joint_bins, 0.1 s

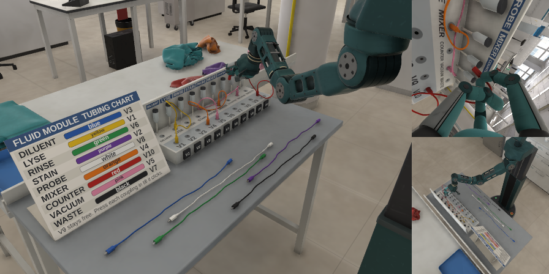R joints 29 51 69 9 -107 -13, 694 -268 1074, 81 -11 -57, 55 -17 82, 14, tips 0 30 105, 8 5 147, -6 4 147. Torso joints 716. Base. Camera -168 782 1625, 59 -60 -54, -72 -69 0

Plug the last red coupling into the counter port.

128 125 118 126 140 122 20 128 128 128 128 128 128 128 128 128 128 128 128 128
